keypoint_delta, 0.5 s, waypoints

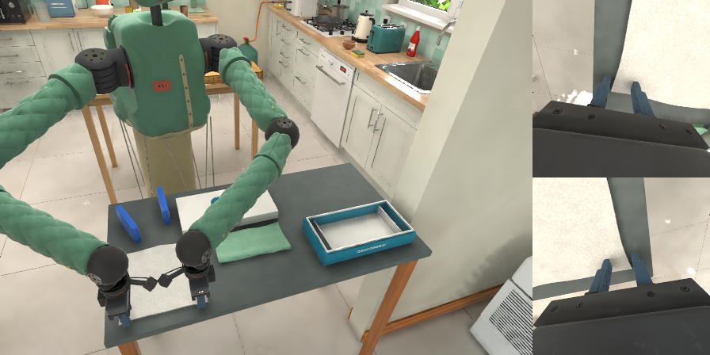R -334 854 493, 0 100 0, 29 0 -96, 36. L -148 857 554, 0 100 1, -29 -1 96, 36. Base. Camera 876, 3 61 79, 100 -4 0

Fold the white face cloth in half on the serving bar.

R500503501503501492498501508 L499503502503501491499501507 B500500500
